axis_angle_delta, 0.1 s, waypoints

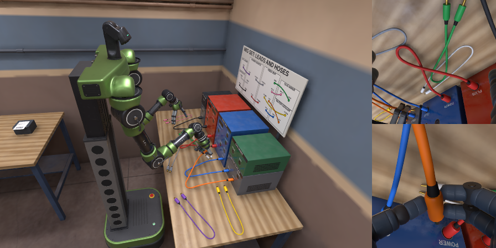R 557 -16 86, 20 17 -96, -54 84 3, 12, tips 0 -14 129, 12 15 130, -12 15 130. L 428 302 189, 18 -25 -95, 82 58 0, 126, tips 0 75 146, 12 -74 147, -12 -74 147. Base. Camera 162 -1020 1061, 19 80 -56, 98 -20 4

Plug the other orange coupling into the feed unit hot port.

right position: 2.4 -1.4 1.7; rotation: 0.10 -0.02 -0.99 11.5; gripper: 0.0; thumb: 0.0 0.6 -0.3; index: 0.0 -0.6 -0.3; middle: 0.0 -0.7 -0.4
left position: 0.0 0.0 0.0; thumb: 0.0 0.0 0.0; index: 0.0 0.0 0.0; middle: 0.0 0.0 0.0
base: 0.0 -0.1 0.0
